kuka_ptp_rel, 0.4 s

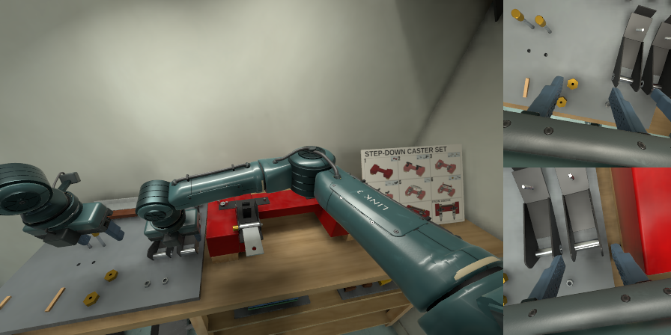R joints 90 1 -97 88 73 -84 94, 456 78 105, 30 -3 -95, -8 -100 0, 66. L joints 94 62 -91 117 79 -80 49, 465 258 164, 30 -3 -95, -10 -99 -1, 66. Torso joints 428. Base. Head -15 31. Camera 116 -24 519, 83 -23 -52, -27 -96 0

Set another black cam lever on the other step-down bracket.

R: PTP_REL {A1 -0.45, A2 -0.43, A3 -0.25, A4 -0.47, A5 -0.40, A6 0.23, A7 0.09}
